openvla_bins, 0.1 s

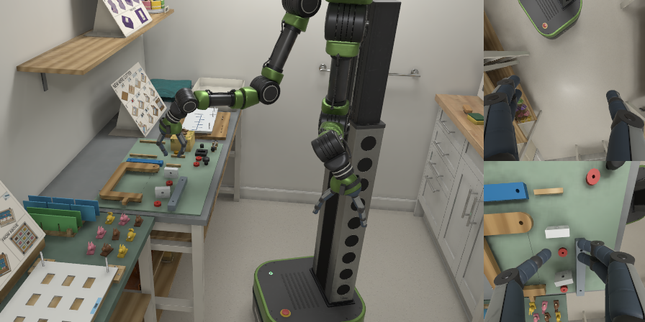R -280 -34 1839, 1 89 45, 100 3 -7, 40, tips 0 -29 146, 12 28 147, -12 28 147. L 302 167 1399, -4 86 51, 89 27 -38, 126, tips 0 75 145, 12 -74 147, -12 -74 147. Base. Camera 949, 3 -89 -46

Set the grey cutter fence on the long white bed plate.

128 128 128 128 128 128 81 128 128 128 128 128 128 128 128 128 128 128 128 128 128 128 255 128 128 128 128 128 128 128 128 128 132 139 128
